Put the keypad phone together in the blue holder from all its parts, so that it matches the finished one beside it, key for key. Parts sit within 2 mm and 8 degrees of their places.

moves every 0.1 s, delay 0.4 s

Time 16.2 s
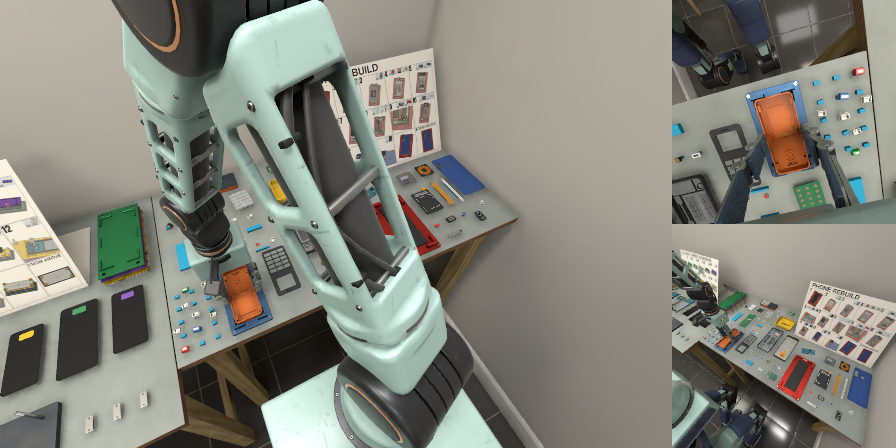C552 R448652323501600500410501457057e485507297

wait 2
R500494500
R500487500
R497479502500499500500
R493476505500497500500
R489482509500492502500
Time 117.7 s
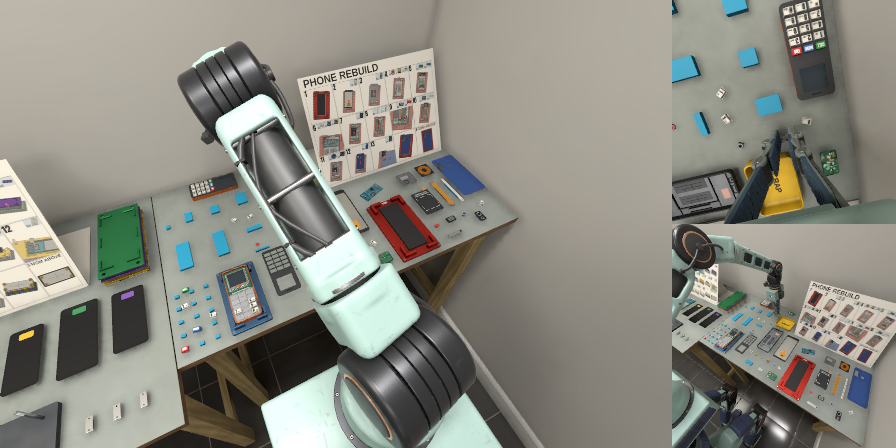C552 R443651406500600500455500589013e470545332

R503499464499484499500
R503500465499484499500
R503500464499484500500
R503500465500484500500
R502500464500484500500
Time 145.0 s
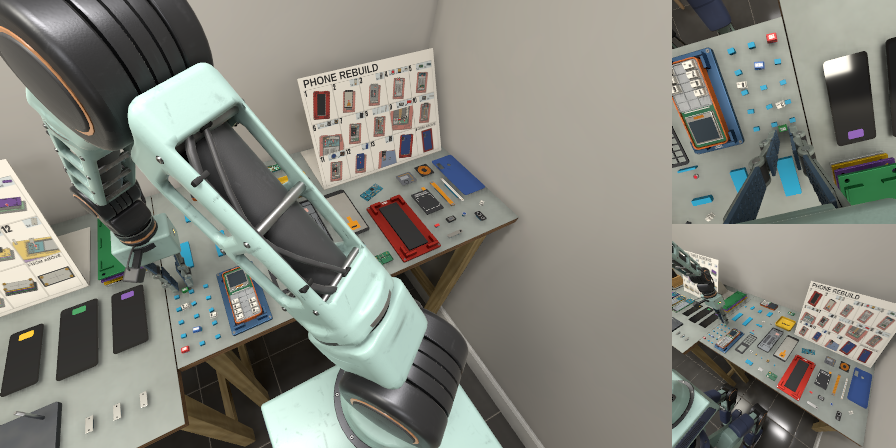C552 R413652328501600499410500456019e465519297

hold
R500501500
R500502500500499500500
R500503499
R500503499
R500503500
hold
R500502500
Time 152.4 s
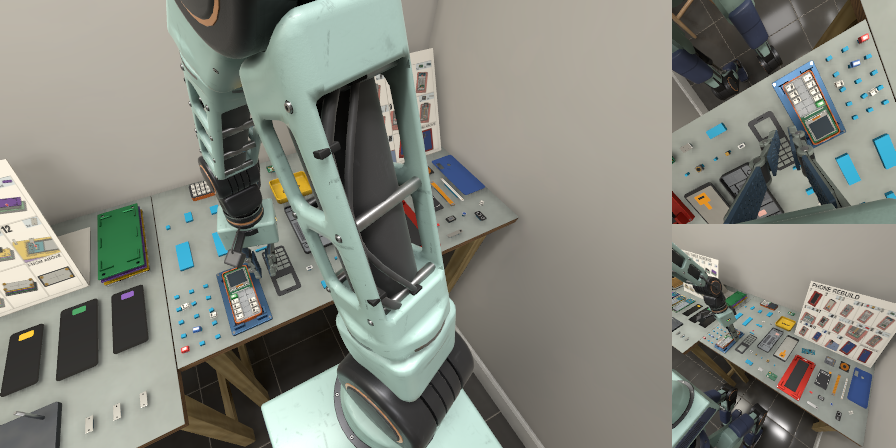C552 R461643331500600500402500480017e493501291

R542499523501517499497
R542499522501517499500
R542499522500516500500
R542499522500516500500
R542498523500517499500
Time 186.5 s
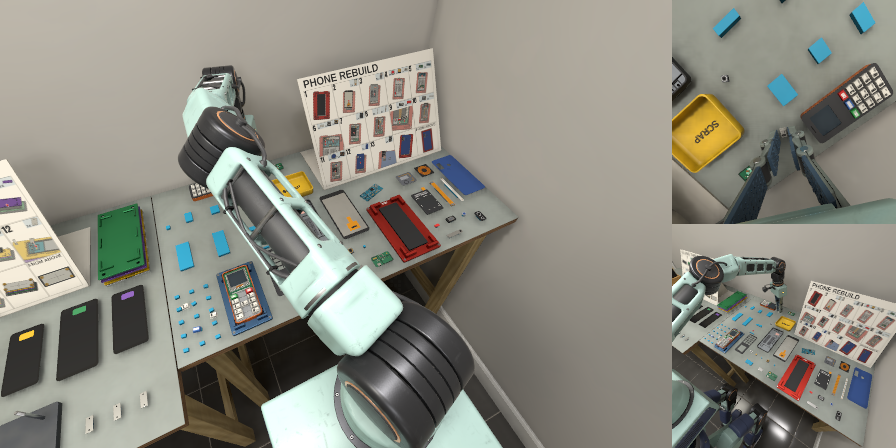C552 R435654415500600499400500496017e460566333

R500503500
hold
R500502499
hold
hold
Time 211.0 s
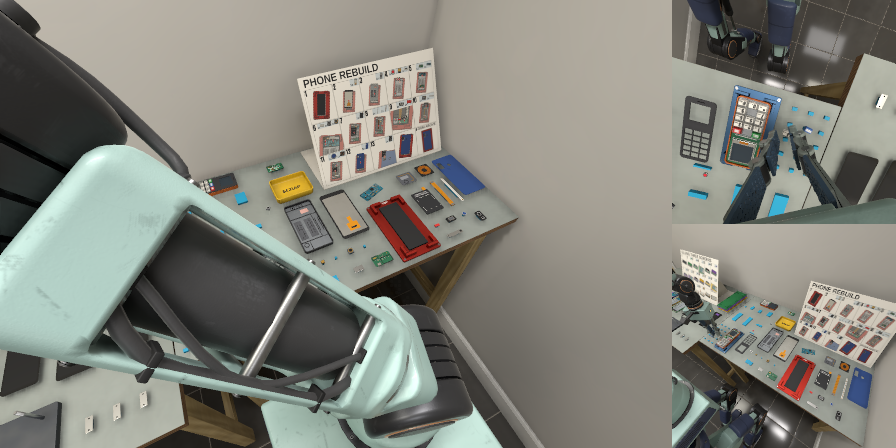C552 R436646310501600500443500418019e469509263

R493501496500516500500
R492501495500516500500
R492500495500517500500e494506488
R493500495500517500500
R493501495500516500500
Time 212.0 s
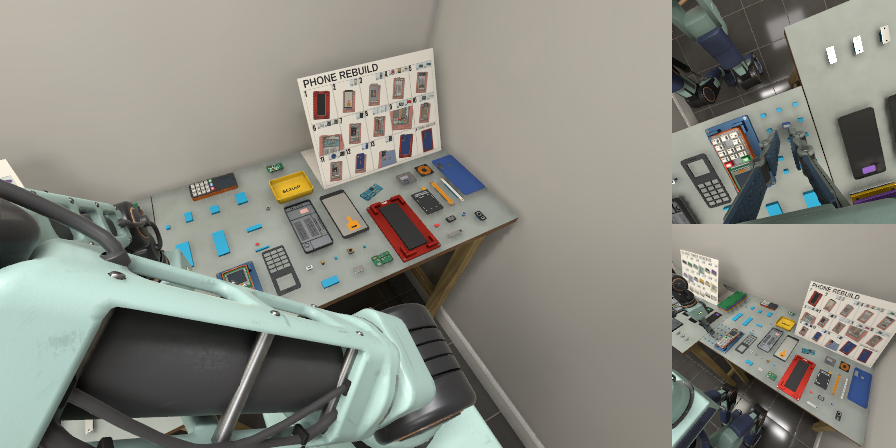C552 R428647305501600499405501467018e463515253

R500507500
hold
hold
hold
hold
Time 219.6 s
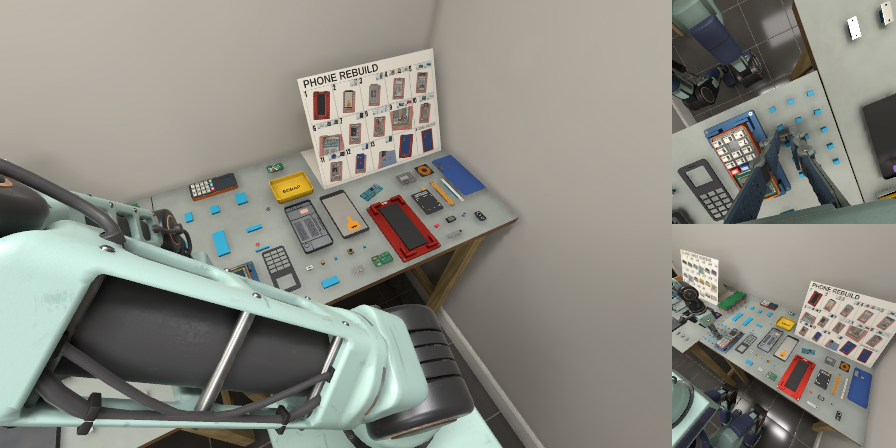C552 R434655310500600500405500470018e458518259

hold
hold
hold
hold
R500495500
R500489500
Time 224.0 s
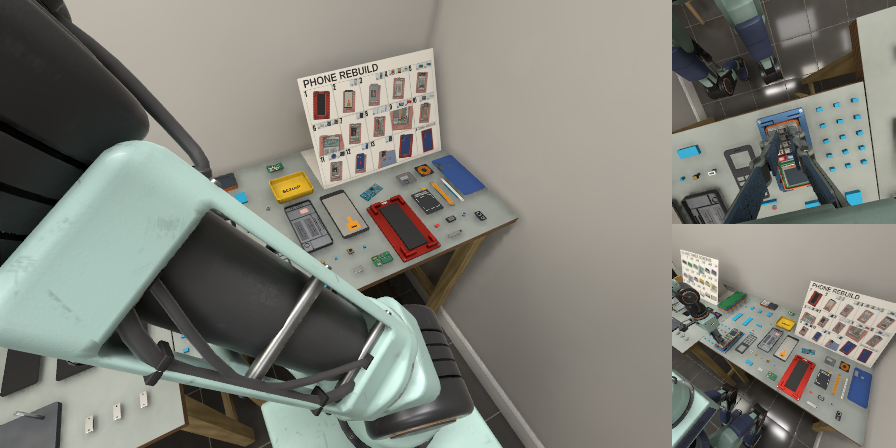C552 R453648312501600500410501457018e472507263

R503500506500518500500
R504500506500518500504e492505497
R504500506500518500500
R503500505500518500500
R504500505500517500500
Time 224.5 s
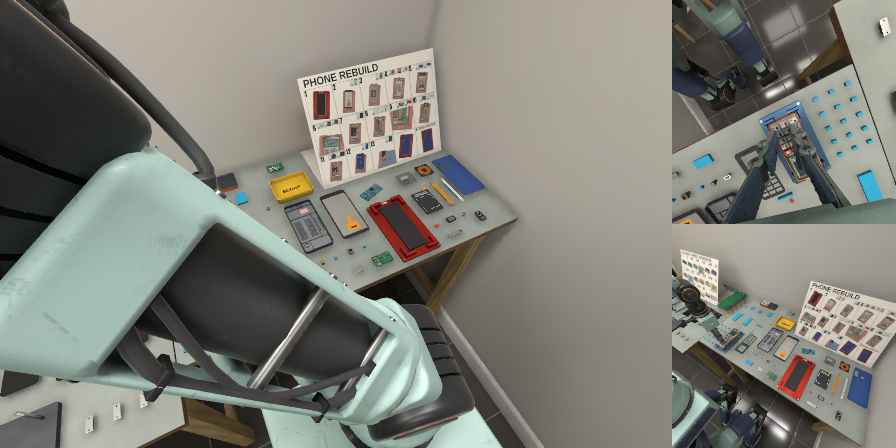C552 R454645314500600500402500479022e472507262

R504500505500517500504
R504500506500518500500
R503500506500518500500
R504500506500517500500e492507497
R504500506500517500504
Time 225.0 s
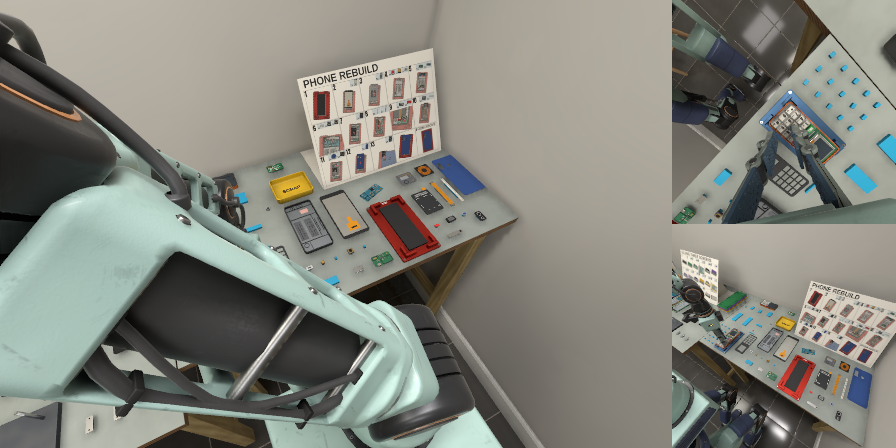C552 R455645317500600499400500509026e468510261

R503501505500518500500
R503500505500518500500
R504500505500517500500
R504500506500518500504
R503500506500518500500
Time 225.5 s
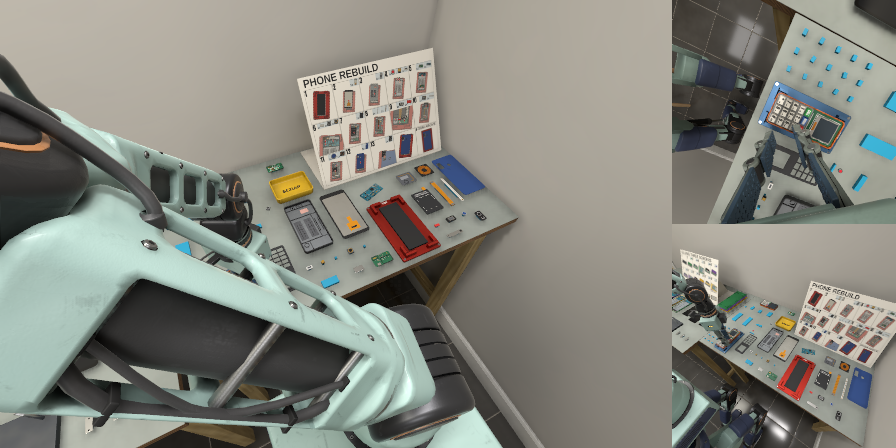C552 R458645320500600499410500544033e465512260

R503500505500517500500
R503500505500515500500e491507498
R503500505500513500500
R502500503500509500500
R501500502500506500505
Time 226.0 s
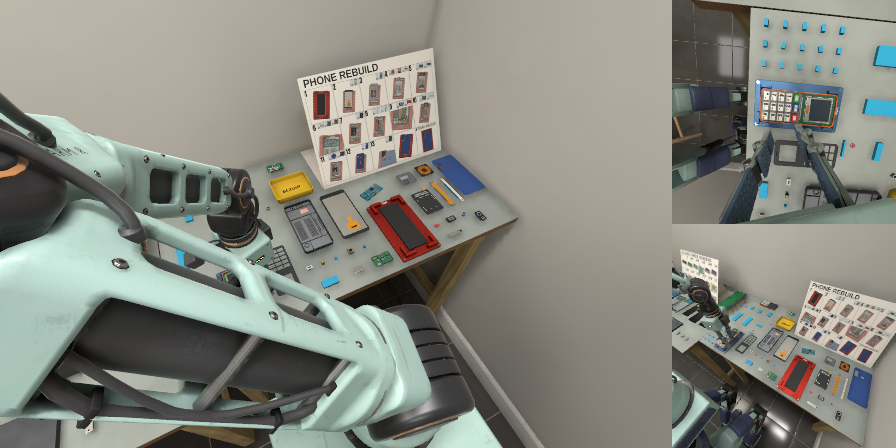C552 R460645323499600499430500572038e461515260

hold
hold
R500500500500500500497
hold
hold
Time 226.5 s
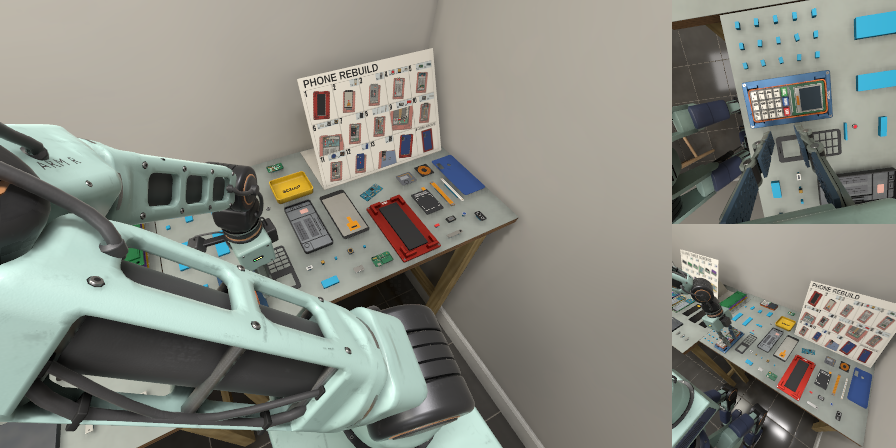C552 R461645325499600499447500585038e458518260

hold
R500500500500502500500
R500500500500504500500
R498501500500507500500
R497501499500511500503
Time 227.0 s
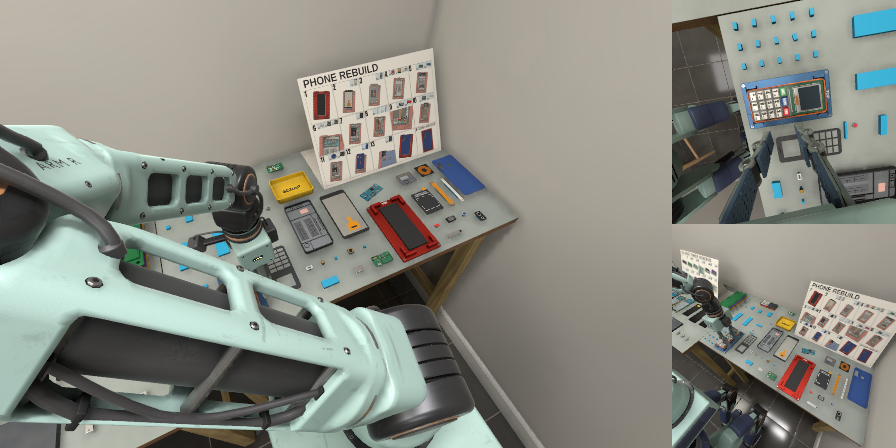C552 R461645325499600499448500585039e458518260

R496501499500515500503
R495500499500517500496
R495500499500517500493
R496500499500517500500
R496500499500517500500e492510492
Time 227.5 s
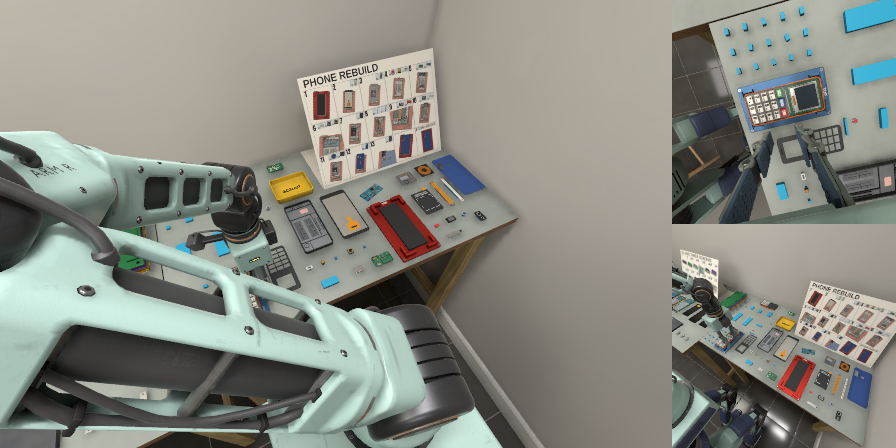C552 R460646325499600499457500590041e457519259

R495501500500517500500
R495501499500517500500
R495500499500517500500
R495500499500517500496
R495500499500517500500
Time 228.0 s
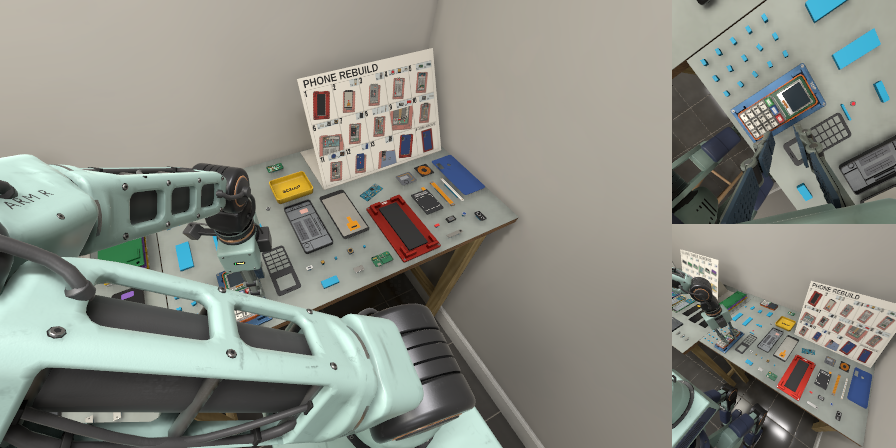C552 R458646325499600500488500599035e453523255

R496500499500517500495
R495500499500517500500
R495501500500518500500e493510493
R496501500500518500500
R496500499500517500497
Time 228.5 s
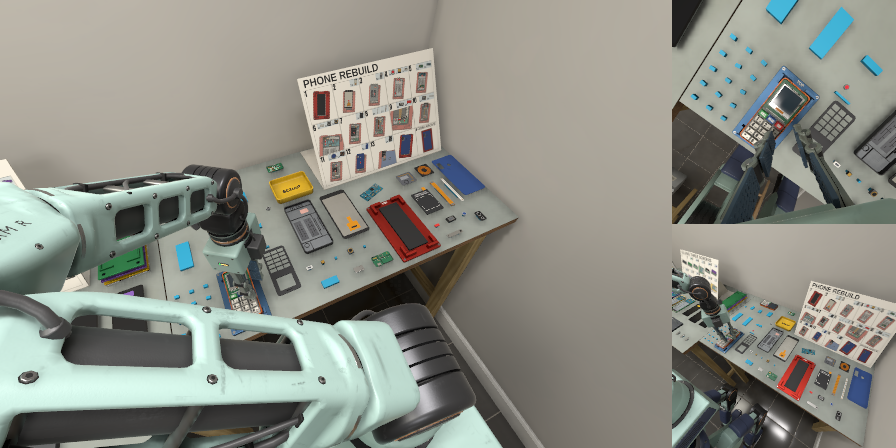C552 R455646324499600500521500598031e450527251

R495500499500517500500
R495500499500517500500
R495500499500517500500
R496500499500517500500
R496500500500517500500e495509495
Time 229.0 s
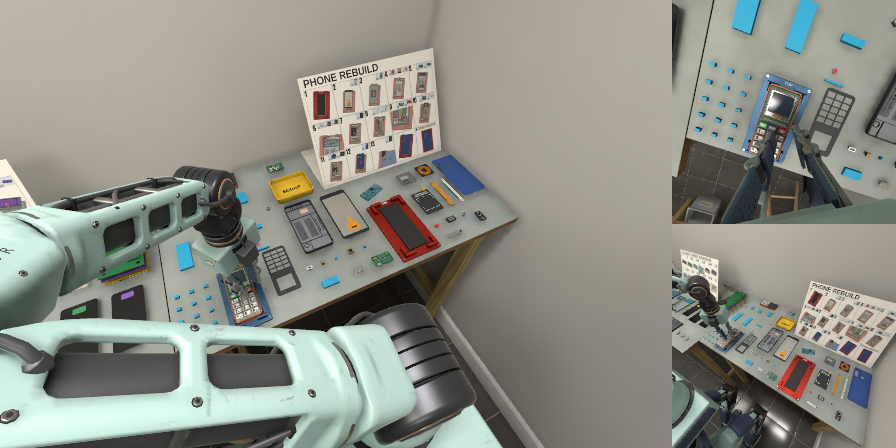C552 R453646324499600500551500586027e448532248

R495500500500517500496
R495501499500517500500
R496502499500515500500
R497503499500512500500
R497504499500508501500
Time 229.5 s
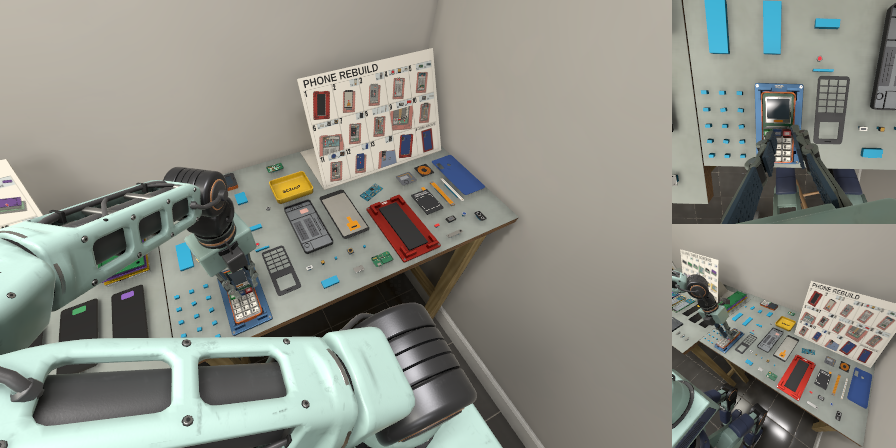C552 R450646324500600500576500565027e445535246

R499505500
R500504500500501500500
R500502500
hold
hold
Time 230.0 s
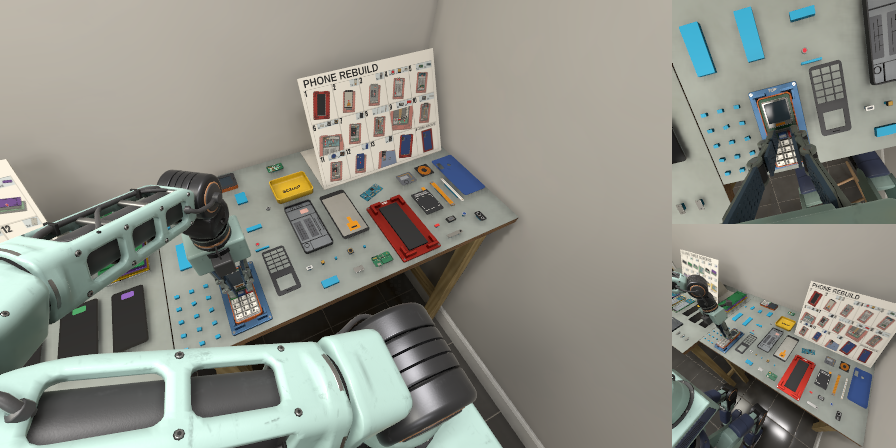C552 R448647323499600501590500544023e444539244

R500500500500500500495
hold
hold
hold
R500500500500500500495
hold
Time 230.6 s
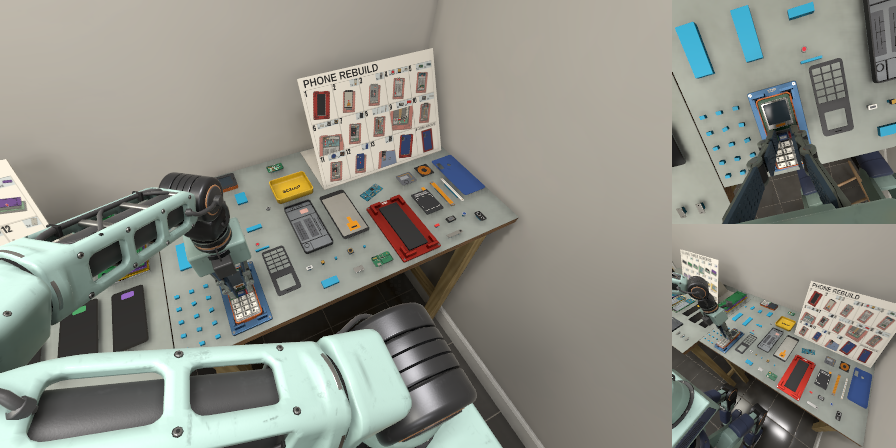C552 R448648323499600501590500543021e443539244

hold
hold
hold
hold
R500499500
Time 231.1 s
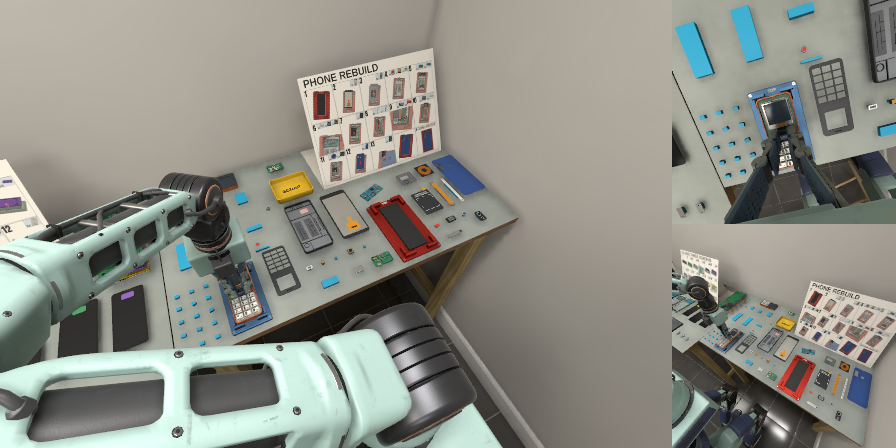C552 R448648323499600501590500543013e443539244

R501497501500500500525
R501495501
R502495502500500500536
R502496501
R501497501e499502499
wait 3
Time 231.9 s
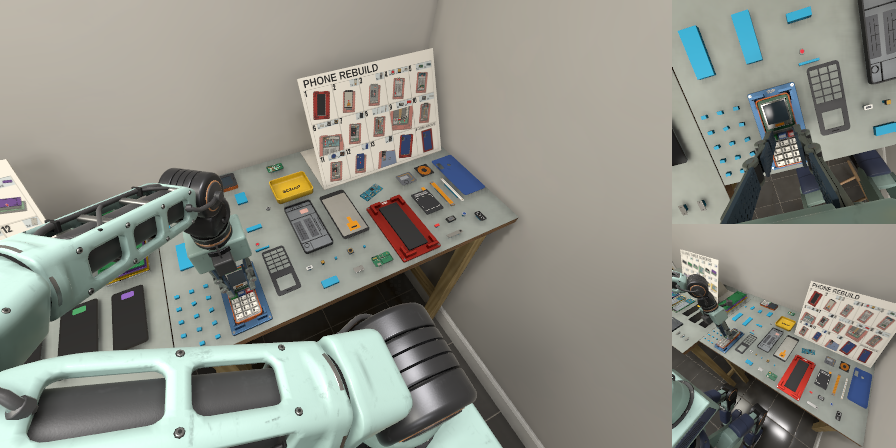C552 R449646324499600501590500543039e444538244

R504500502
R508500505500500500506
R514500509
R518500513500500500507
R522501515
R524501516500500500504
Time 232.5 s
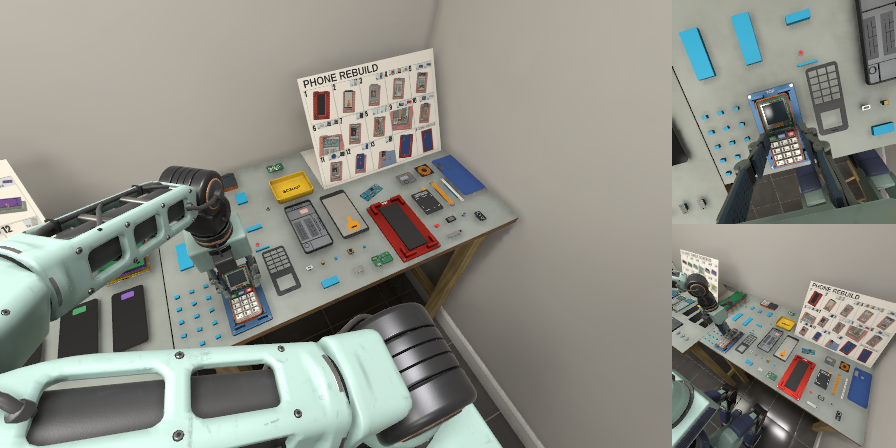C552 R450646324499600501590500543049e444539245

R524500516
R523500516e497501522
R519505512
R514512509
R507517505
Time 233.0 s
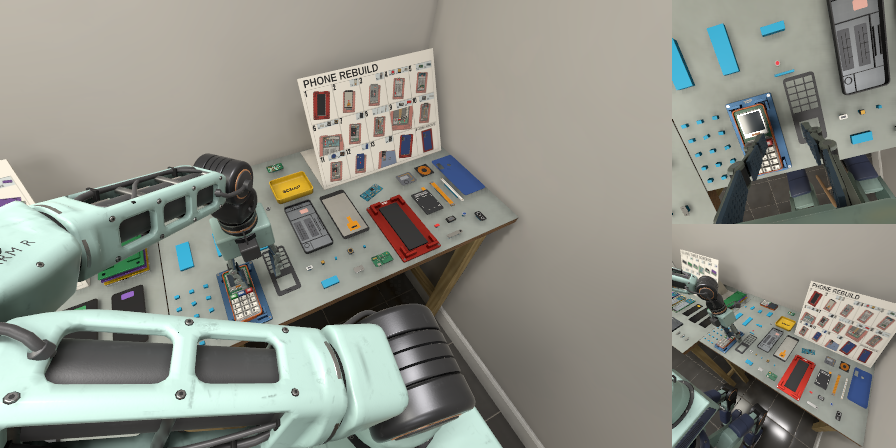C552 R458646330499600500590501543061e443537254

R503519502500500499505
R500515500
R499510500
hold
R500501500
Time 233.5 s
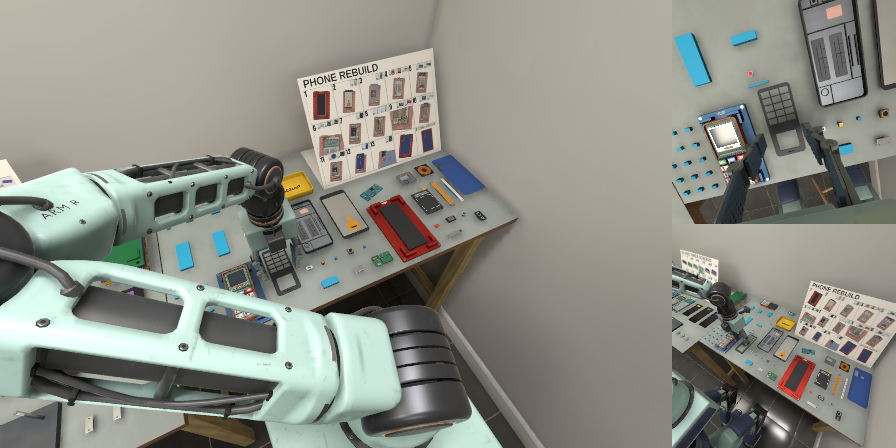C552 R468650337499600500590501543063e441538265

hold
R500500500
R500500500500500500503
R500500500500500500503
R500501500500500500496
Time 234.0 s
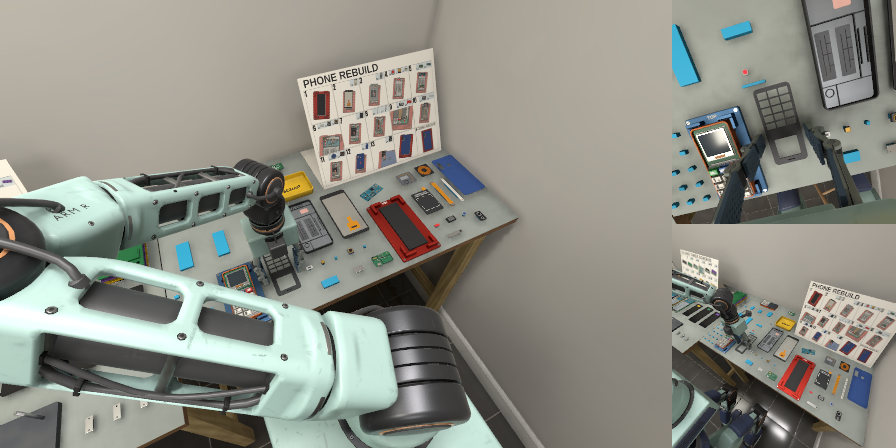C552 R468655337500600500590500543068e439541267

hold
hold
hold
R500501500
hold
R500501500500500500490
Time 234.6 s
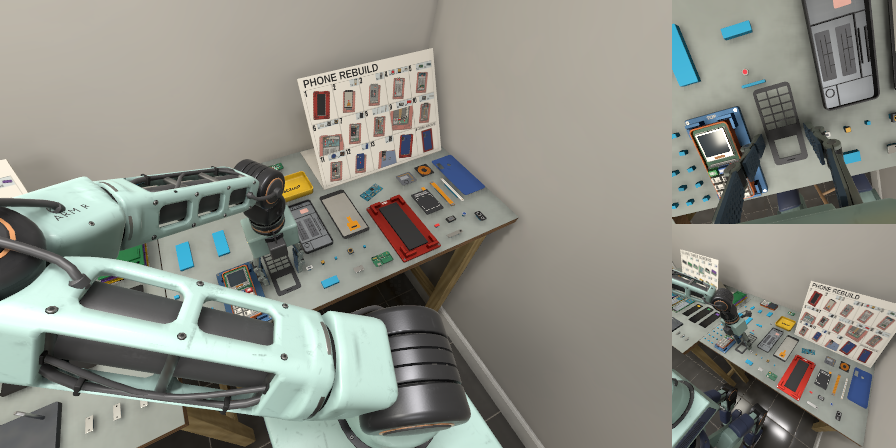C552 R469655337500600500590500543066e439541267

R500501500500500500490
R500501500500500500490
R500501500500500500490
hold
hold
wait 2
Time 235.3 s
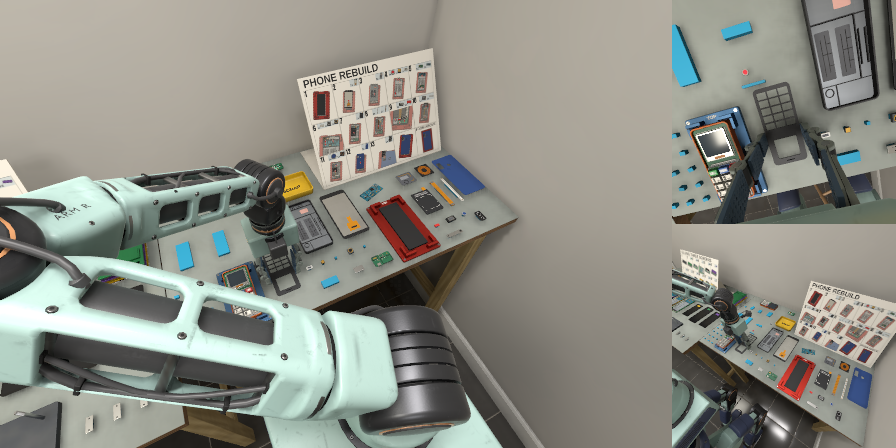C552 R468655337499600500590500543057e439541267

R500496500
R500492499
R500485499
R500480500500499500500
R499480500500497500500
R498483499500494500500
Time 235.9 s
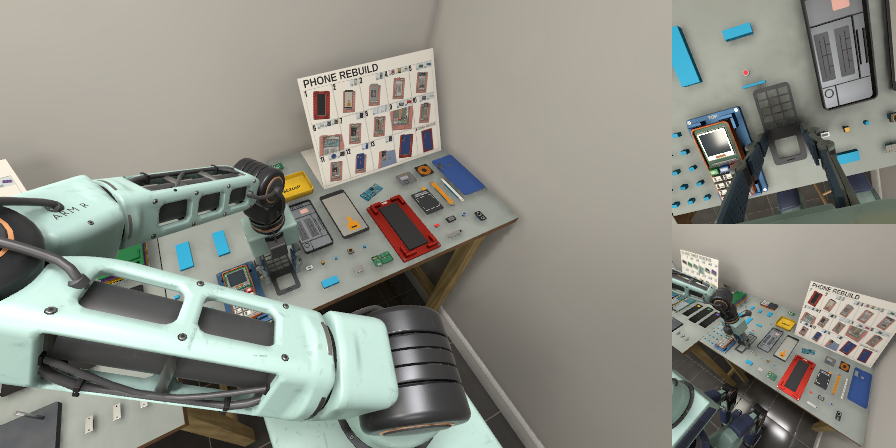C552 R469654337499600501590500543057e440540267

R497490499500488500500
R496496498500484500500e503496497
R496499498500482500500
R496500498500482500500
R495500498500482500500
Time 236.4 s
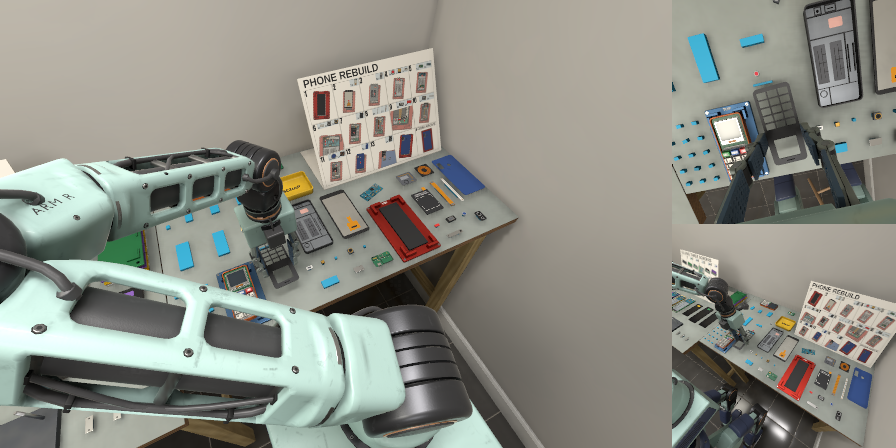C552 R468645337499600501587500549057e443534263

R495500499500482500500
R495500498500482500500
R496500498500483500500
R496500498500482500500
R495500498500482500500
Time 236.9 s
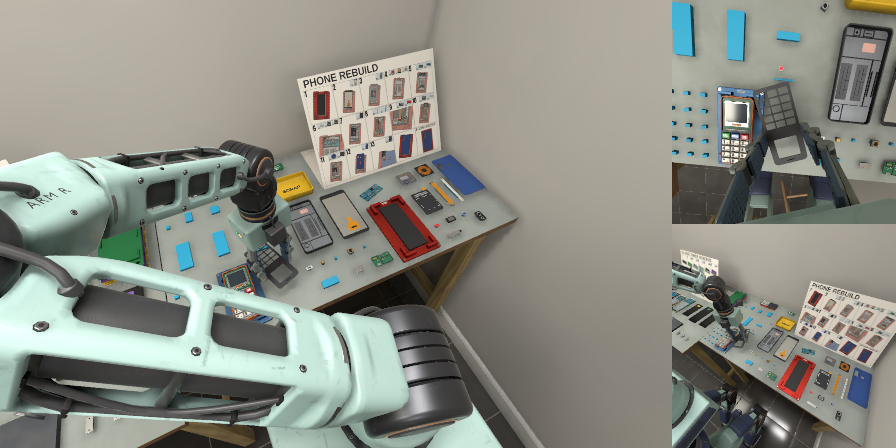C552 R465645336499600500566500575057e446531262

R496500498500482500500e503497499
R496500498500482500500
R496499498500483500500
R496499498500483500500
R495500497500482500500
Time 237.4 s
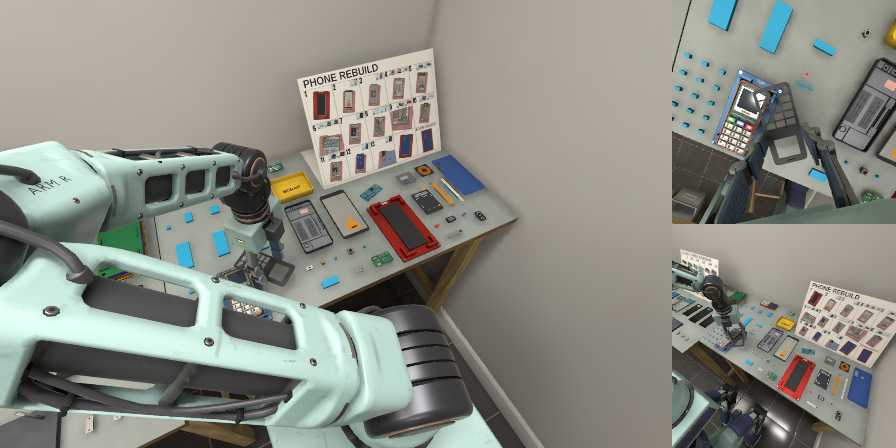C552 R463644335499600500537500593057e448528262

R495500498500482500500
R495500498500482500500
R496500498500482500500
R496499498500482500500
R496499498500483500500e504496500
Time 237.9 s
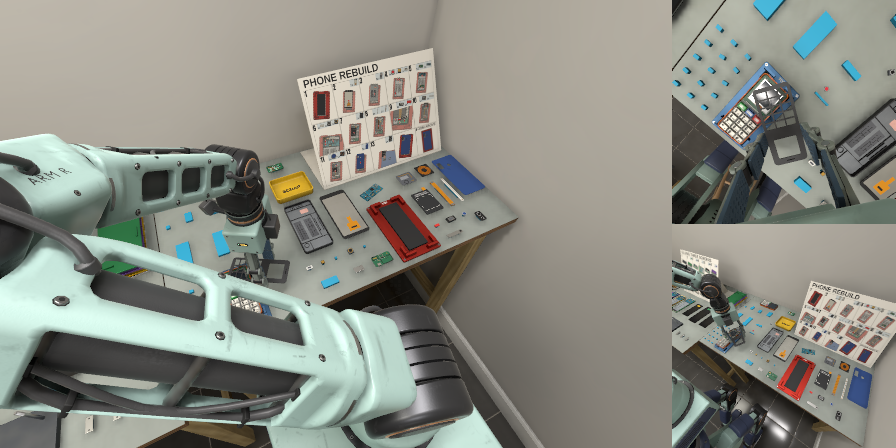C552 R461644333499600500504500600057e451525262

R496500498500483500500
R495500498500482500500
R495500499500482500500
R495500498500482500500
R496500498499482500500
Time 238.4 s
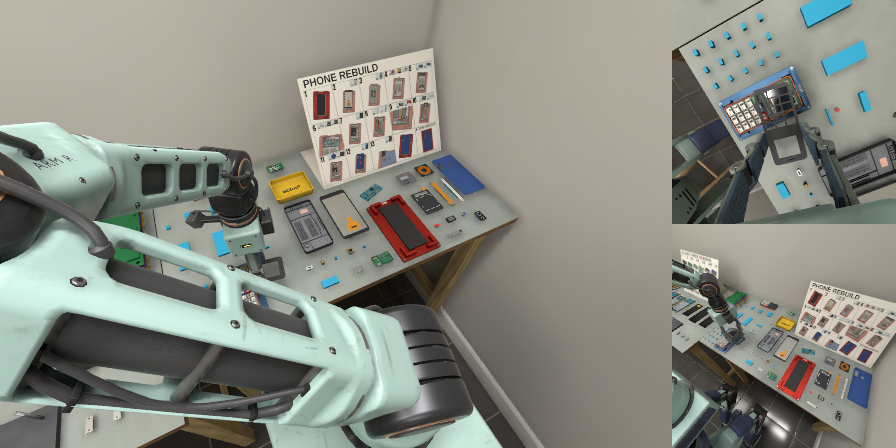C552 R458644332499600500474500596057e454521262

R496500498499482500500e504496502
R496500498500483500500
R495500497500483501500
R496500497500482501500
R496500498500482500500
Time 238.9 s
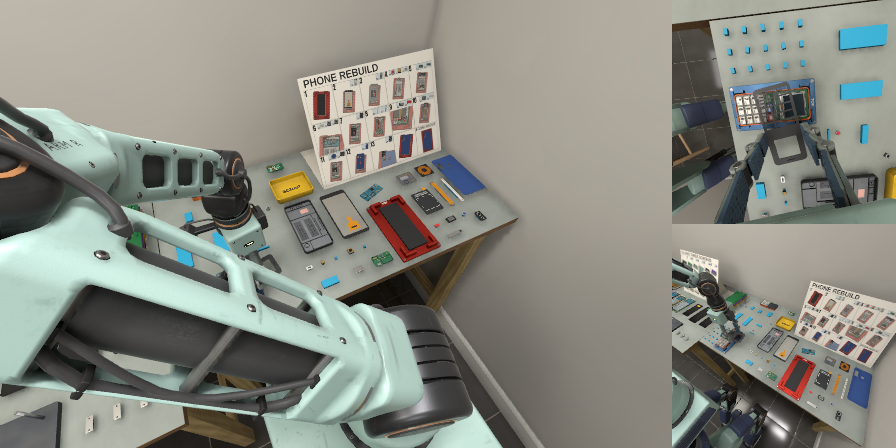C552 R456644331500600499443500582057e457518264

R496500498500482500500
R495500498499482500500e502498502
R495500498499483500500
R495501498500483500500
R496501498500482500500
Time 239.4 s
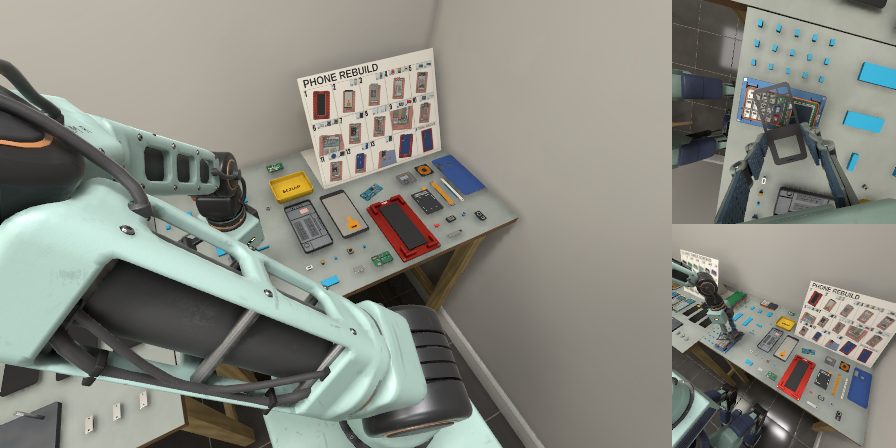C552 R453644330500600499417500555057e460516265

R496500498500482500500
R496500498500482500500
R496500498500482500500
R495500498500483501500
R495500498499483501500
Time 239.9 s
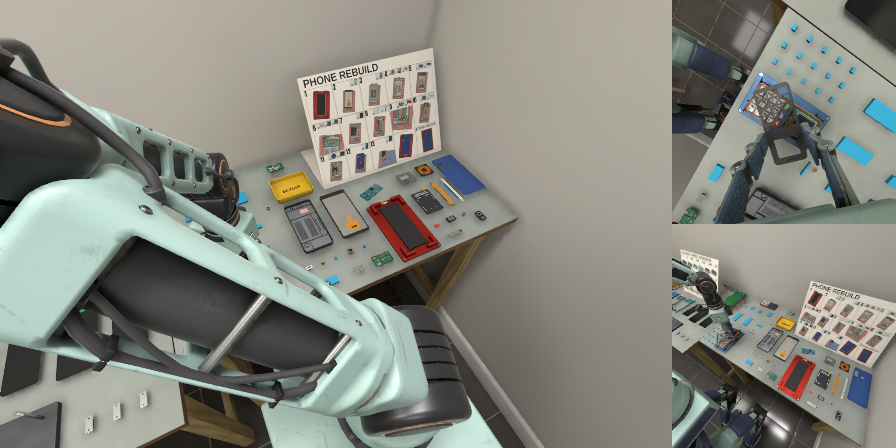C552 R451644329500600498404501528057e462514267

R496500498499482500500e501499502
R496500498500482500500
R495500498500482500500
R496501499500483500500
R496501499500485500500
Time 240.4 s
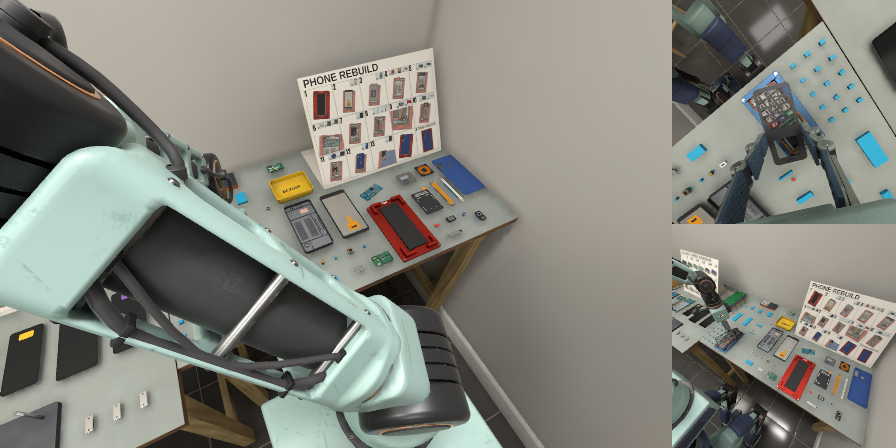C552 R448644327500600498400500491057e465512269

R497501498500488500500
R499504498500493500500
R499506499
R500504500
R500501500500500500500
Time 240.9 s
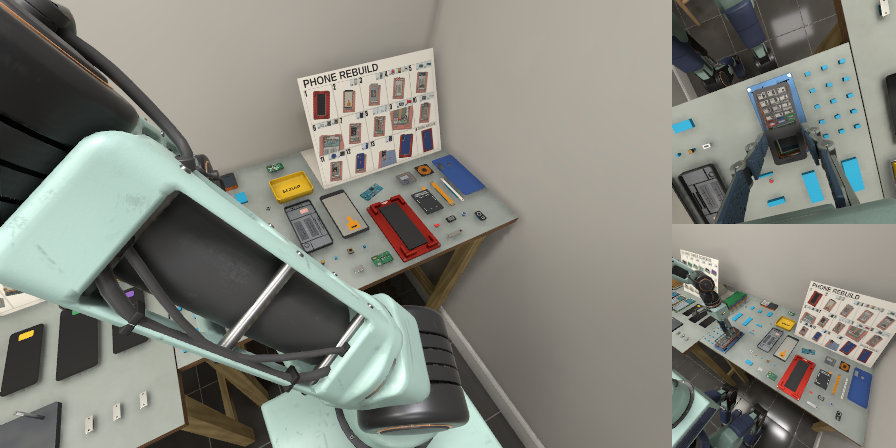C552 R446645327501600498407500463057e466511270

hold
R500500500
hold
hold
R500501500
R500503500
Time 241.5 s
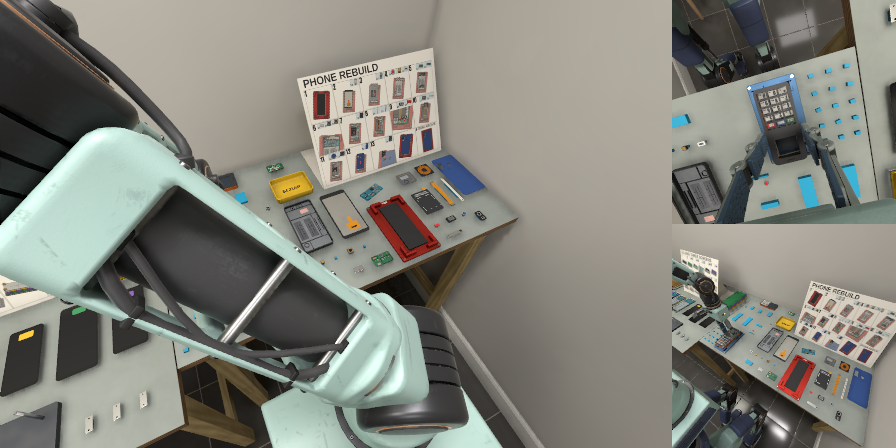C552 R446646326501600498410500457057e465512271

R500503500
R500503500500499500500
R500503500
hold
R500501500
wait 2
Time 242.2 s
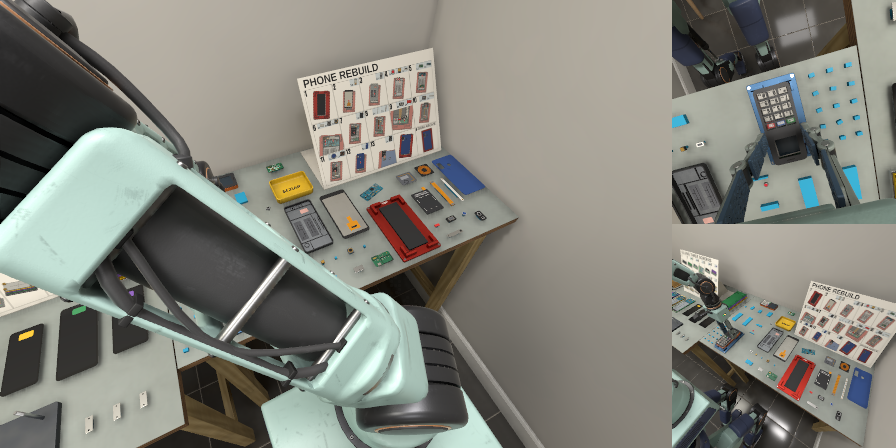C552 R446647326501600498410500457057e464512272

hold
hold
R500501500
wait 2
R500501500
hold
R500501500
R501501500
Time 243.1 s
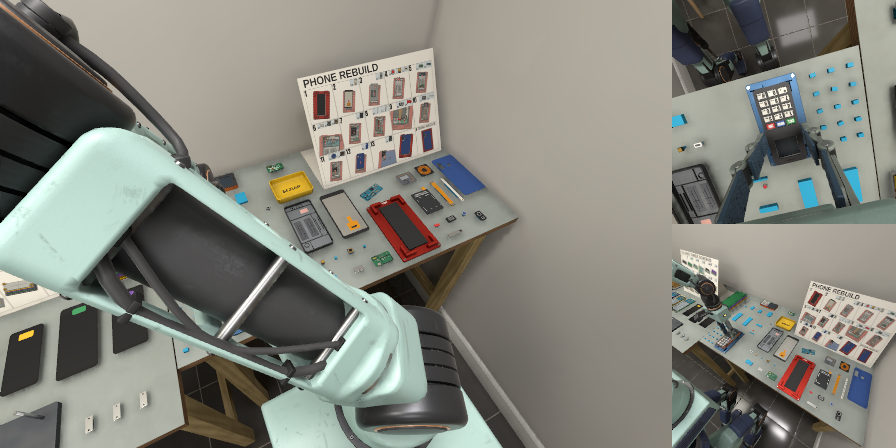C552 R446648326501600498410500456057e464513272

hold
R500501500
R500501500
R500501500
R500501500
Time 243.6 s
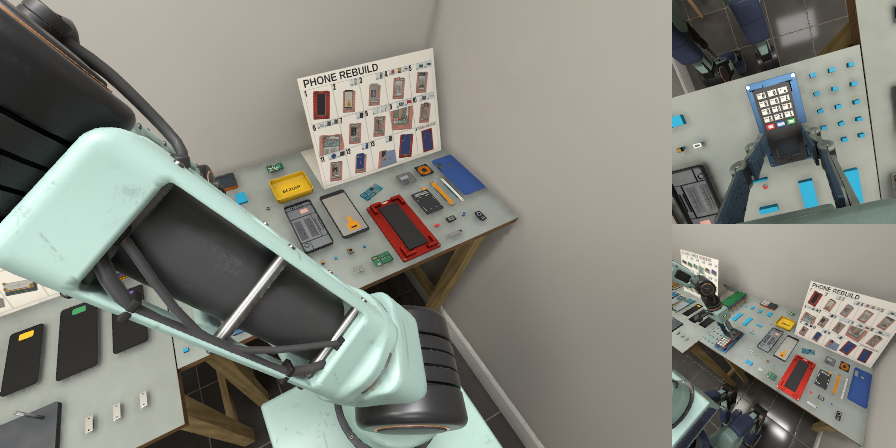C552 R446649326501600498410500457057e464513272

hold
hold
hold
R500501500500500500515
R500500500500500500509
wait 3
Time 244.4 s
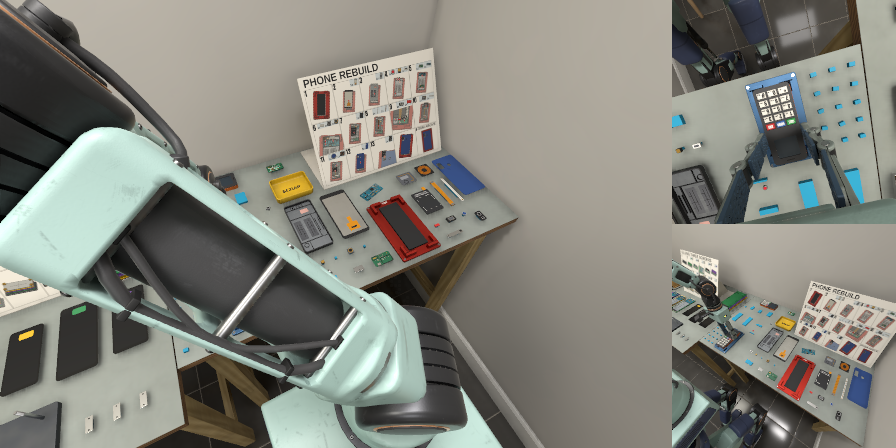C552 R446649326501600498410500457057e463513273

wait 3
R500498500501500500500
R500497500502500501500
R500496499
R500497500
hold
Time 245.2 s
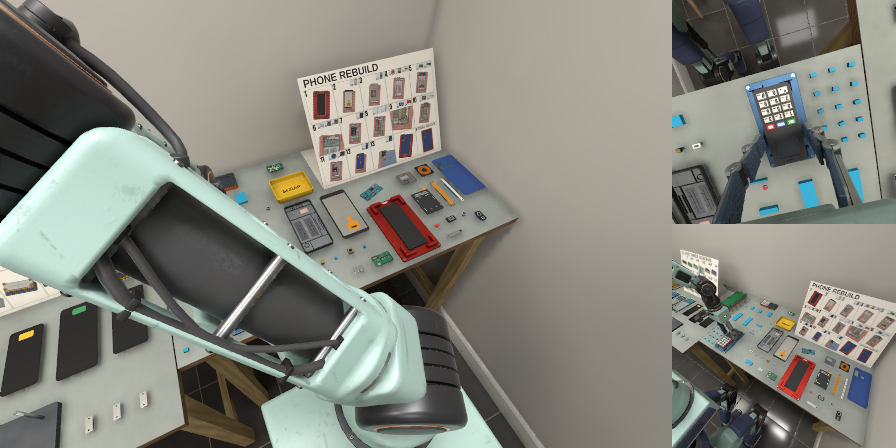C552 R446649326501600498410500457066e463513273

hold
R500500500500500500474
hold
hold
hold
hold
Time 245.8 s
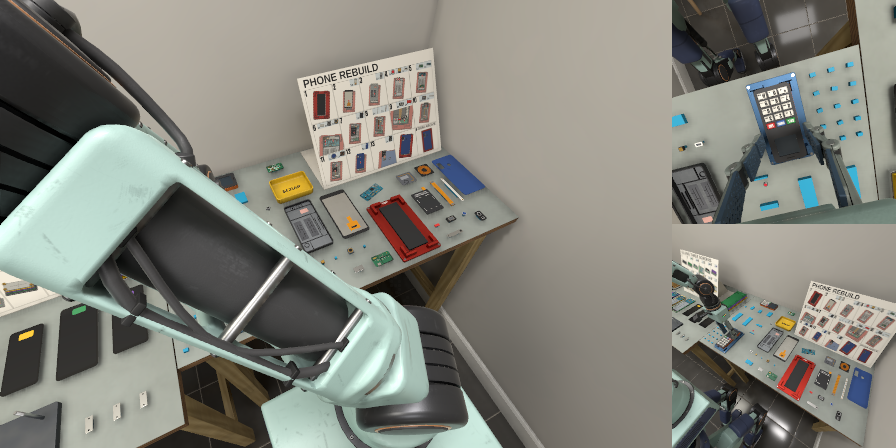C552 R446648326500600500410500457066e465512272

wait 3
R499501500
R499503500
R500505500
R501506501
R501506500
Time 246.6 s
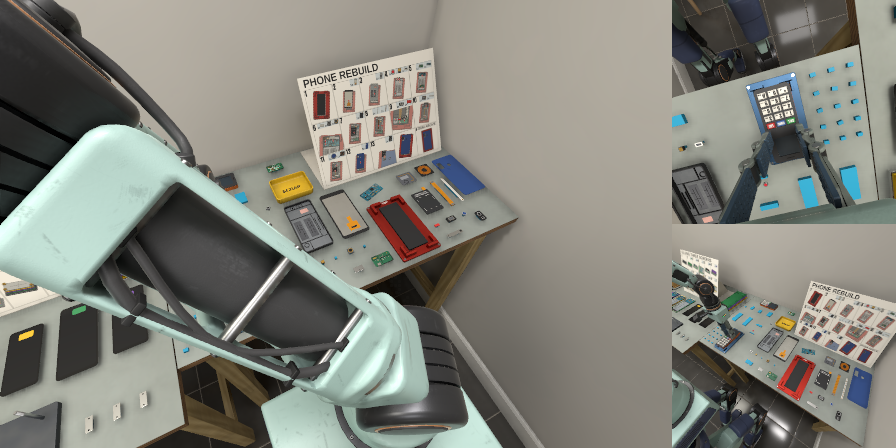C552 R446648326500600500410500457040e465512272

hold
hold
hold
hold
hold
